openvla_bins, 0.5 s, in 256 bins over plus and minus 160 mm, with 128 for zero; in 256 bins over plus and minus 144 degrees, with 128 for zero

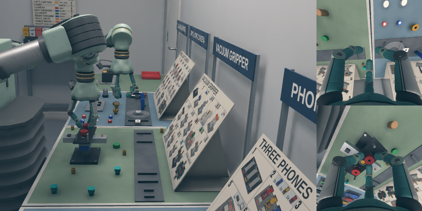R -245 61 1206, -4 96 28, 97 -4 25, 29, tips 0 -23 147, 19 11 146, -20 11 147. L -152 -47 1452, -4 96 28, -50 -26 83, 35, tips 0 25 147, 23 -13 146, -22 -13 146. Base. Camera 523, 4 -96 -28

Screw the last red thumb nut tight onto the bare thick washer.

128 128 128 128 127 128 50 128 129 128 127 127 128 130 128 128 128 128 128 128 128 128 65 128 128 128 128 128 128 128 128 128 128 128 128
